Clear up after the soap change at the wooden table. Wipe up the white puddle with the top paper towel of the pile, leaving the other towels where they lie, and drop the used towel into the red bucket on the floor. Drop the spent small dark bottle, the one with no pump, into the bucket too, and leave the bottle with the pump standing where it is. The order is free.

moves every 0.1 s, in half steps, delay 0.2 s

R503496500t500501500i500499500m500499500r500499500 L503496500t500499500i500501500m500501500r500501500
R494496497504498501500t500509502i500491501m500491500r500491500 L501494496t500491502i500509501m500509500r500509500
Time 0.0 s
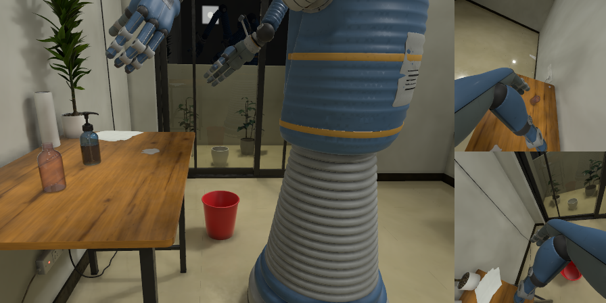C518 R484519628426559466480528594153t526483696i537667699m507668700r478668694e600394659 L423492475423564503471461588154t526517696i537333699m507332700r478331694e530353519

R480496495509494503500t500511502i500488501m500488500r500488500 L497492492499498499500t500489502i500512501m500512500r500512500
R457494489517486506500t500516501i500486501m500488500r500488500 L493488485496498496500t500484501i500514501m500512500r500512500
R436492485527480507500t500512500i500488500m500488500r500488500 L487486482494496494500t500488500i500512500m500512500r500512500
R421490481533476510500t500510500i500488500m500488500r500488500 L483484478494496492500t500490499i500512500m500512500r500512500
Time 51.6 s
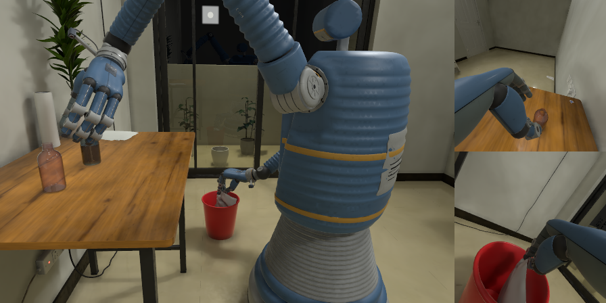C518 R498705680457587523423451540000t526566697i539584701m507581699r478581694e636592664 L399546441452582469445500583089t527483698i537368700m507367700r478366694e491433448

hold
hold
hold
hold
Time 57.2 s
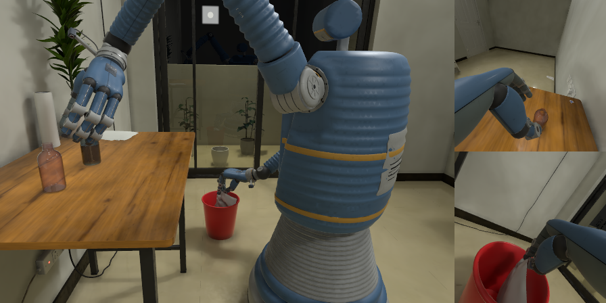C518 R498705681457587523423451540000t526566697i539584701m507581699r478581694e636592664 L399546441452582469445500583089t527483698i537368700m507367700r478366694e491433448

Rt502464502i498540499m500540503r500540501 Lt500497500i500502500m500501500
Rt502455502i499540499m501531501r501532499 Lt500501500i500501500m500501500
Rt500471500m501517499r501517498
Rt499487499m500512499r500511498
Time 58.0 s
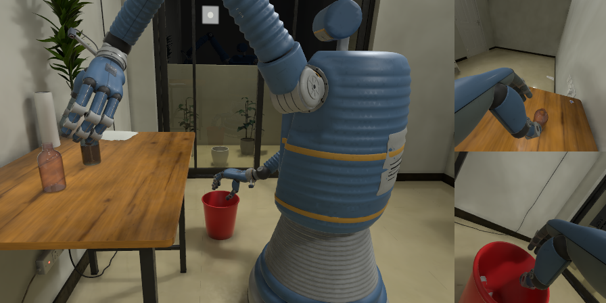C518 R498705680457587523423451540080t526522698i537627700m507627700r478628694e636592664 L399546441452582469445500583086t527481698i537369700m507368700r478368694e491433448

hold
hold
hold
hold
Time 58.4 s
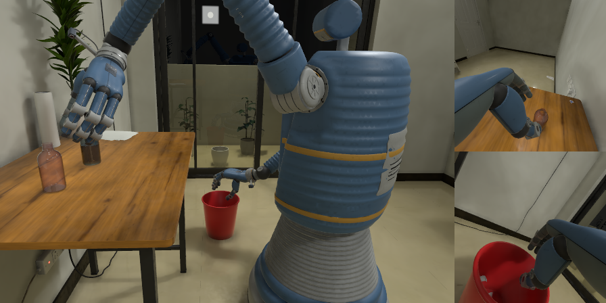C518 R498705681457587523423451540080t526521698i537627700m507628700r478629694e636592664 L399546441452582469445500583087t527481698i537369700m507368700r478368694e491433448

hold
R503492500
R506472497501502501500e511496506
R513446496501506501500e523482517
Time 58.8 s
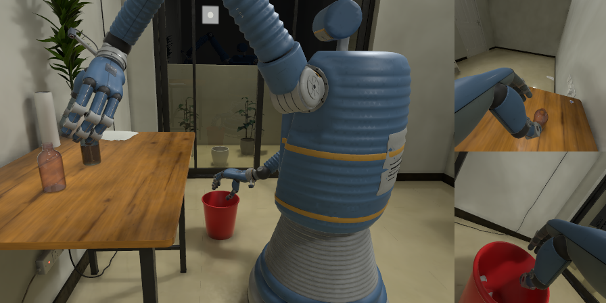C518 R498705681457587523423451540080t526521698i537627700m507628700r478629694e636592664 L399546441452582469445500583087t527481698i537369700m507368700r478368694e491433448

R527414498500512503500e540466531
R542396505499516501500e551452539
R564392521499518501500e567444543
R582402533499518499500e578442540
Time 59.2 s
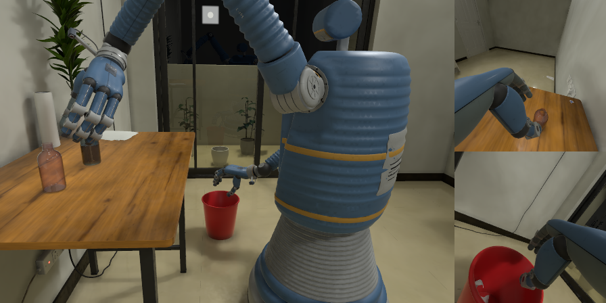C518 R501696680457586526425450543080t526521698i537627700m507628700r478628694e640590667 L399546441452582468445500583087t527481698i537369700m507368700r478368694e491433448

R598418549499516499500e587444535
R607430557500516500500e591448528
R612440563499516501500e594448522
R615444566499518501500e592448518 L501500499
